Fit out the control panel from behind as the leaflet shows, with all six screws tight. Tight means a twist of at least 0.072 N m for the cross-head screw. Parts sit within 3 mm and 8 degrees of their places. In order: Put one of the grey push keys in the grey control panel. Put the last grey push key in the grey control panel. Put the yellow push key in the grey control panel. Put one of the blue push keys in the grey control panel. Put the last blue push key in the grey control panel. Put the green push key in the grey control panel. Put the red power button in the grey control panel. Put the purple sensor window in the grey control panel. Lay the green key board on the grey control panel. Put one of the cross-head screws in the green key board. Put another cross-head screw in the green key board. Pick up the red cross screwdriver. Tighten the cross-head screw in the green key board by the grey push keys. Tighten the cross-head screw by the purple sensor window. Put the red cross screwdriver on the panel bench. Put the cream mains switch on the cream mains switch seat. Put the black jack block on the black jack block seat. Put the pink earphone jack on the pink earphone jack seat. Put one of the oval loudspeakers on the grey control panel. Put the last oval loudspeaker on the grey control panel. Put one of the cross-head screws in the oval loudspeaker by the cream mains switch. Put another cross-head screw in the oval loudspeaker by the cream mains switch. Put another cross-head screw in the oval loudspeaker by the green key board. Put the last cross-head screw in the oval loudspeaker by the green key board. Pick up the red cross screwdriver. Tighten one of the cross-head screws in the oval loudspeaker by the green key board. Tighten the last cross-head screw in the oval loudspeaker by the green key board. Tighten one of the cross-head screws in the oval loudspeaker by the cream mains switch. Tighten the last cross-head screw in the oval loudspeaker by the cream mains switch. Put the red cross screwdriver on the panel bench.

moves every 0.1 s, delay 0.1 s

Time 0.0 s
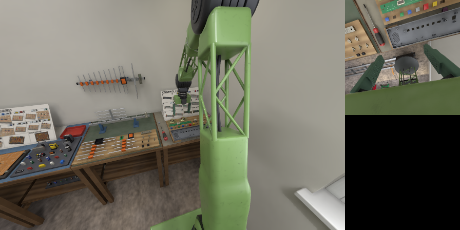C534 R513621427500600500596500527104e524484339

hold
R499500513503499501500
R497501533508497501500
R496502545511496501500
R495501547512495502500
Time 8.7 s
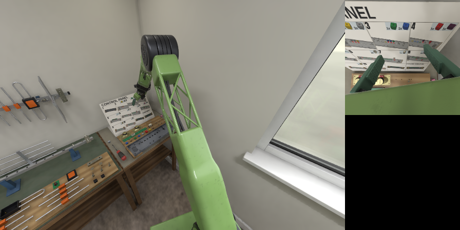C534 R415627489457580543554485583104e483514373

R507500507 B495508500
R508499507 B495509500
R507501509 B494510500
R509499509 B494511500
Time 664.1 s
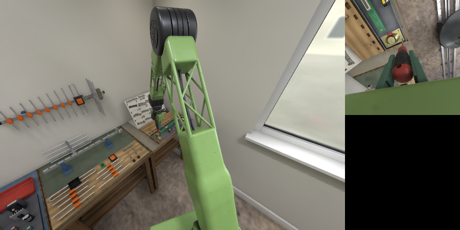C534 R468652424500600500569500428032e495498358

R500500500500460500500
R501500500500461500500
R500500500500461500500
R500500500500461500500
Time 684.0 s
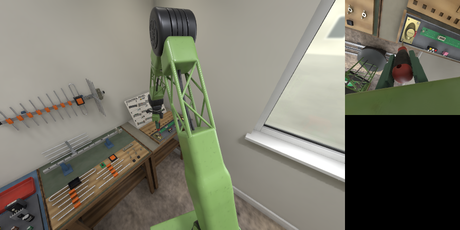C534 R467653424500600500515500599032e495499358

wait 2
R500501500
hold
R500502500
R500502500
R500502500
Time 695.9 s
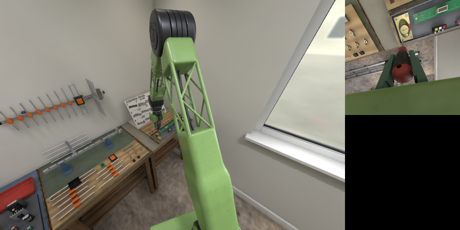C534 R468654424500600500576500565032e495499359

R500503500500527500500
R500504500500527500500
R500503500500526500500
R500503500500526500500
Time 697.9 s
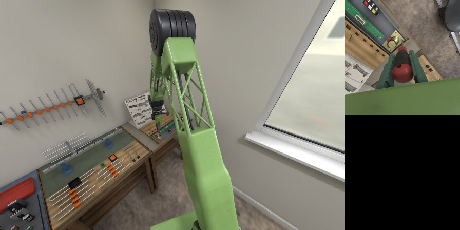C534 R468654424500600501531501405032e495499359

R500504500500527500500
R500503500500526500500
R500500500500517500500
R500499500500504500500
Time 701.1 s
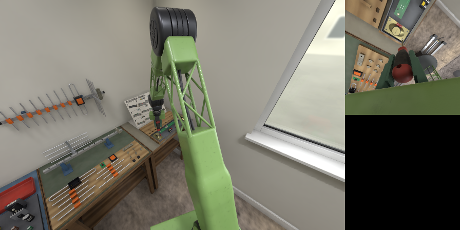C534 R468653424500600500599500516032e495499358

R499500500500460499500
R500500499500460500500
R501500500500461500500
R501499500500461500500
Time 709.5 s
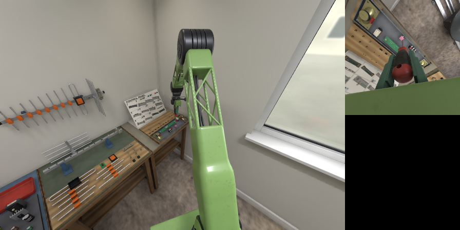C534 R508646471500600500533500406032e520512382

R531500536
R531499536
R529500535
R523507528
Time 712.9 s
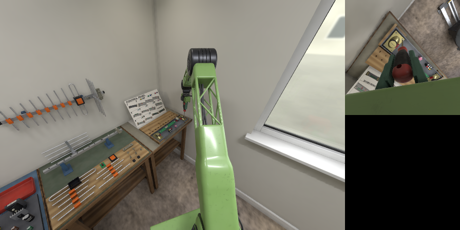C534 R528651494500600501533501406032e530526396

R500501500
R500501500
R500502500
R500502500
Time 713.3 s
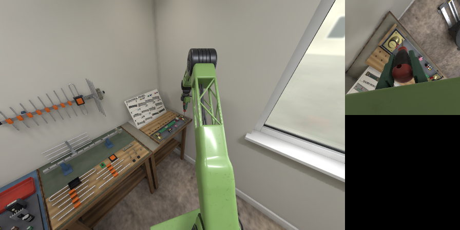C534 R528652494500600501533500406032e530527396

R500501500
R500501500
R500502500
hold
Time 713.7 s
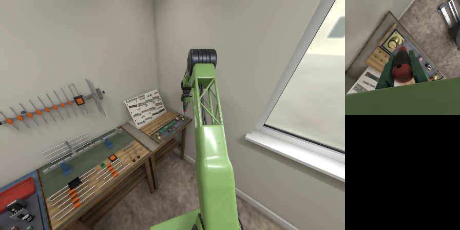C534 R528653494500600501533501406032e530527397

R500501500
R500501500
R500502500
hold
hold
hold
hold
R500500500
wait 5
R500501500
hold
R500502500
hold
hold
R499502500
hold
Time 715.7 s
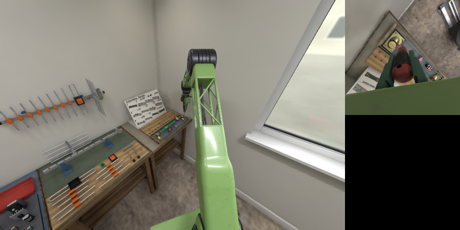C534 R528653494500600501533501406032e530527397

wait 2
R500501500
hold
R501502500
hold
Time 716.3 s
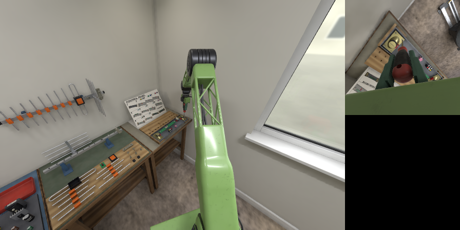C534 R528653494500600501533501406032e530527397

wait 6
R500501500
hold
R499502501
hold
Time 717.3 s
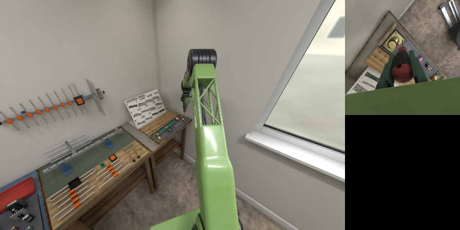C534 R528653494500600500533500406032e530527397

hold
hold
R500502500
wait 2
R500502499
hold
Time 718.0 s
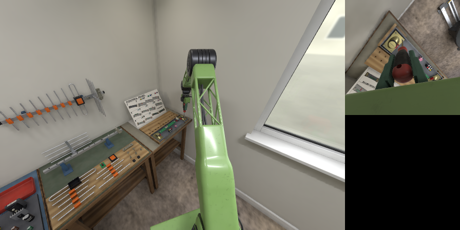C534 R528653494500600500533500406032e530527397

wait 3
R500501500
hold
R500502500
hold
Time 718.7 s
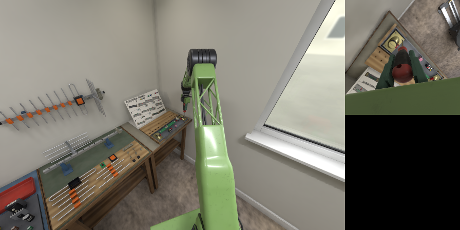C534 R528653494500600501533501406032e530527397

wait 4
R500499501
hold
R500498500
R500497499
hold
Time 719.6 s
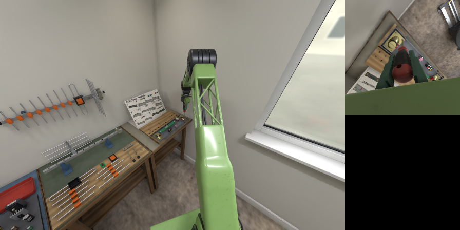C534 R528653494500600500533500406032e530527397

R500499500
hold
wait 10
R501500501
hold
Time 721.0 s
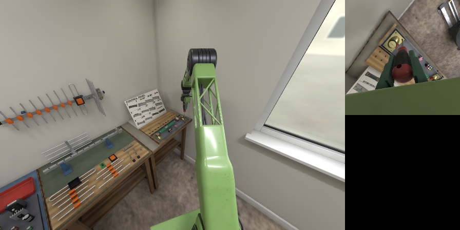C534 R528652494500600501533501406032e530527396

hold
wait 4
R500499500
R500498500
R500497500
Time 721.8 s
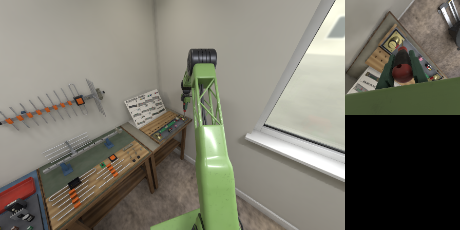C534 R528652494500600501533501406032e530527396

R500497500
R500497500
hold
hold
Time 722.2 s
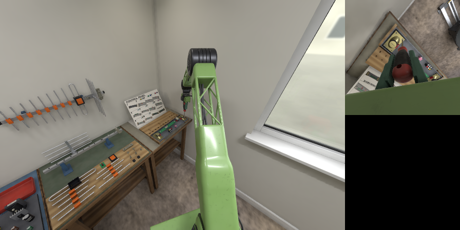C534 R528651494500600501533501406032e530526396

hold
R500500500500491500500
R500500500500475500500
R500500500500464500500
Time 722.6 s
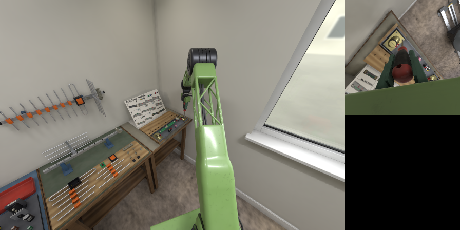C534 R528651494500600501543501410032e530526396

R501500500500461500500
R499500499500461499500
R499500499500461499500
R500499500500460500500
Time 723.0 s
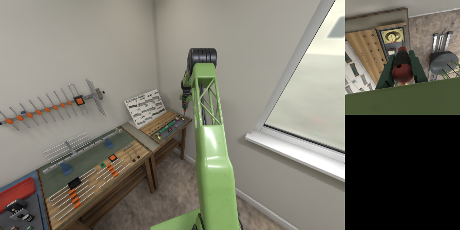C534 R528651494500600501587500450032e530526396

R501500502499460500500
R500500502499461500500
R499500500500461500500
R500499498501461500500
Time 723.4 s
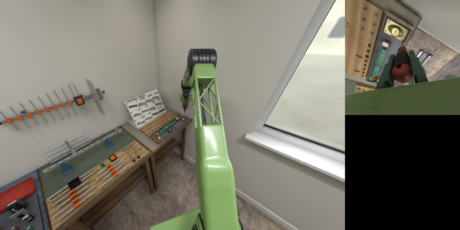C534 R528651494500600500600500509032e530527396

R500499500500461500500
R501500500500461500500
R501500500500461500500
R500499500500460500500
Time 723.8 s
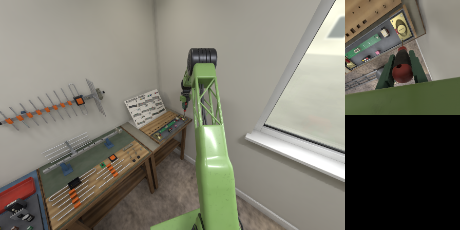C534 R528651494500600500571500570032e531526396

R500500500500460500500
R500500500500461500500
R499499500500461499500
R498500500500461499500
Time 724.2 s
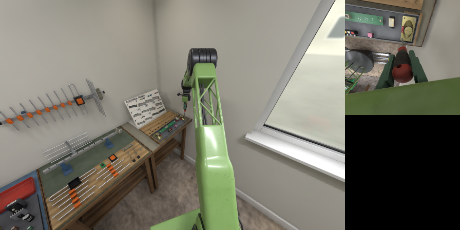C534 R528651494500600500518500598032e530526396

R500500500500461500500
R501500500500460500500
R500500500500469500500
R499499500500486500500
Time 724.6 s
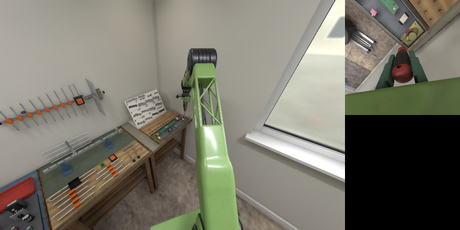C534 R528651494500600500463500593032e530526396

hold
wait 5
R500500499
hold
hold
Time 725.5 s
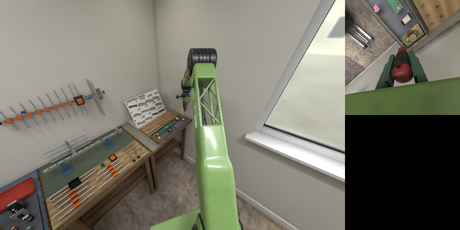C534 R528651494500600500461500592032e530526396

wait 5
R500500500
R500501500
R500502500
R500503500
R500502500
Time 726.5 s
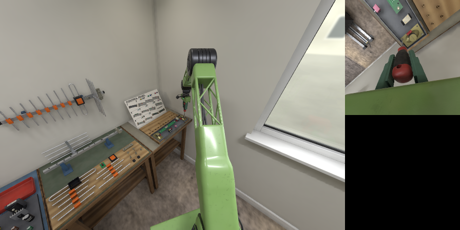C534 R528652494500600500461500592032e530527396

R500502500
R500502500
R500503500
R500502500
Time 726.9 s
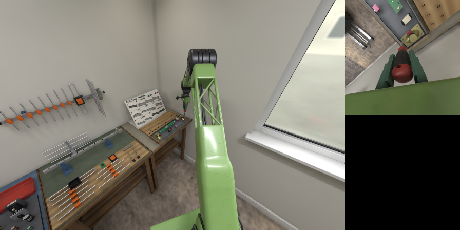C534 R528653494500600500461500592032e530527397

R500502501
R500502501
hold
R500500500500500500500
hold
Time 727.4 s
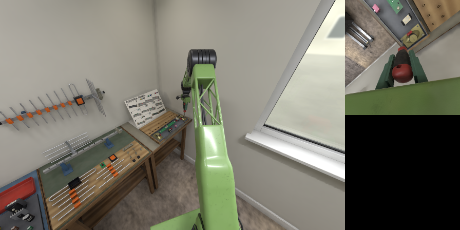C534 R528653494500600500461500592032e530527397

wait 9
R500501500
hold
R500502500
R500502500500502500500
R500502500500505500500
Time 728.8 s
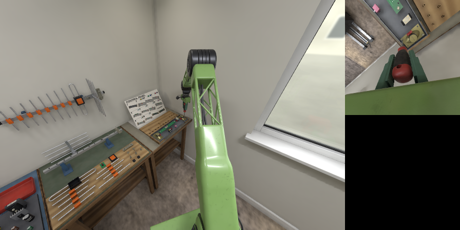C534 R528653494500600500461500592032e530528397

R500502500500507500500
R500502500500508500500
R500502500500508500500
R500502500500508500500
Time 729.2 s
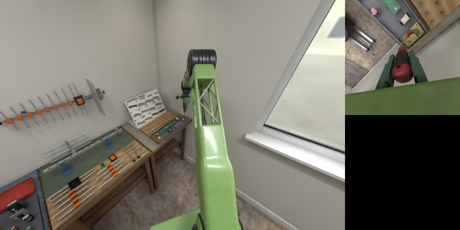C534 R528653494500600500471500596032e530527397

R500501500500508500500
R500502500500508500500
R500502500500508500500
R500502500500508500500
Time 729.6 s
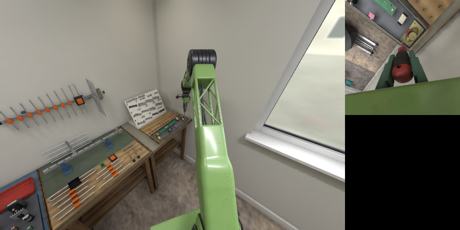C534 R528653494500600500483500599032e530527397

R500502500500508500500
R500501500500508500500
R500502500500508500500
R500502500500508500500
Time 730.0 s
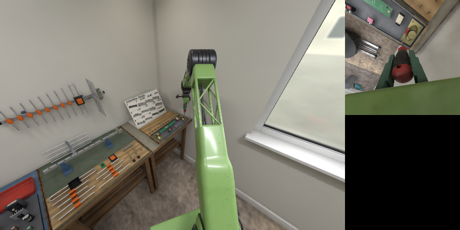C534 R528653494500600500495500600032e530527397

R500502500500508500500
R500501500500508500500
R500502500500508500500
R500502500500508500500
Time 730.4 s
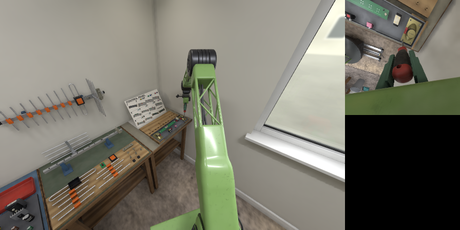C534 R528653494500600500506500600032e530527397

R500502500500508500500
R500501500500508500500
R500502500500508500500
R500502500500508500500
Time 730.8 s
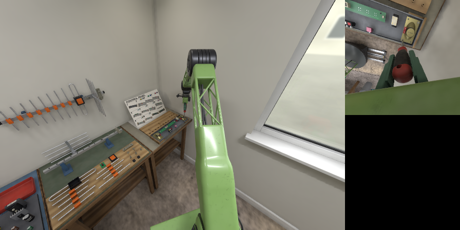C534 R528653494500600500520500598032e530527397

R500502500500508500500
R500502501499508500500
R500501501499507500500
R500502500500507500500
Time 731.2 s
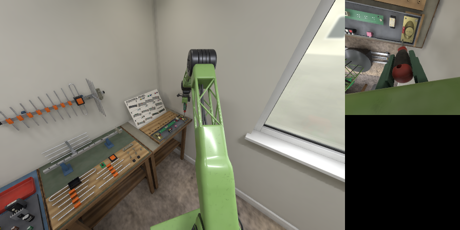C534 R528653494500600499532501595032e530528397

R500502499501508500500
R500501500500508500500
R500502500500508500500
R500502500500508500500
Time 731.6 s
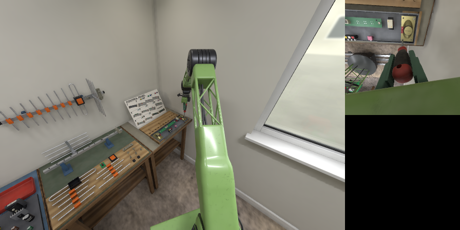C534 R528653494500600500541500591032e530527397

R500502500500508500500
R500502501499508500500
R500502500500508500500
R500501500500508500500
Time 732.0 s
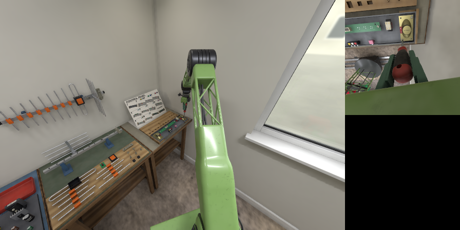C534 R528653494500600499554501584032e530527397

R500502500500508500500
R500502500500508500500
R500502500500508500500
R500501500500508500500
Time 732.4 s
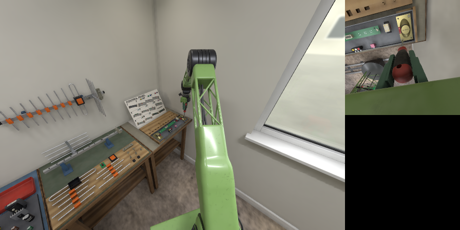C534 R528653494500600500564500577032e530527397

R500501500500507500500
R500502500500507500500
R500501500500508500500
R500501500500508500500
